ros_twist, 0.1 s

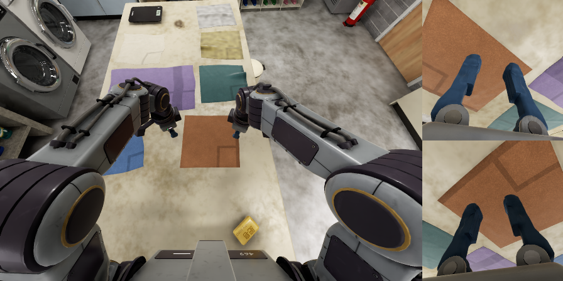R 435 -99 958, 0 0 -100, -92 40 0, 26. L 438 142 962, 0 1 -100, 91 41 0, 26. Base. Head 0 69. Camera 216 0 1422, 36 0 -93, 0 -100 0

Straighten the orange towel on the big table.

right_twist: {linear: {x: 0.041, y: -0.011, z: -0.060}, angular: {x: 0.00, y: 0.03, z: 0.72}}
right_gripper: {position: 0.026}
left_twist: {linear: {x: 0.042, y: -0.056, z: -0.069}, angular: {x: 0.00, y: -0.01, z: -0.70}}
left_gripper: {position: 0.026}
cmd_vel: {linear: {x: 0.000, y: 0.000}, angular: {z: 0.00}}
head: {pan: 0.00, tilt: 0.00}
